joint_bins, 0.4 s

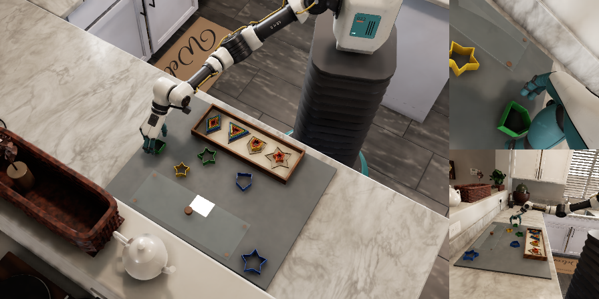R joints 28 51 53 48 -56 -9, 470 -681 53, 0 0 -100, 94 -35 0, 74, tips 15 2 124, 24 90 125, 7 91 126, -10 40 66, -22 39 60. Torso joints 454. Base. Camera 1430 -257 1642, -52 -9 -85, -18 98 1

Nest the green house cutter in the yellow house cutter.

129 125 122 127 133 124 141 128 129 128 128 128 128 128 126 128 128 128 128 128 128 128 128 128 128 128
